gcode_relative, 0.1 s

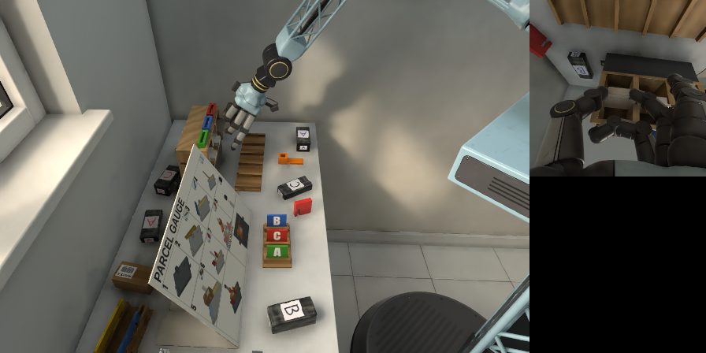R 882 229 156, 42 38 -82, -74 67 -7, 35, tips 0 -28 178, 30 91 178, 0 30 178, -30 -25 119. Base. Camera 18 814 840, 57 -48 -67, -65 -76 0

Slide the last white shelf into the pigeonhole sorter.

G91 G1 X2.3 Y2.1 Z0.1 A0.4 B-0.5 C0.2 S20.2
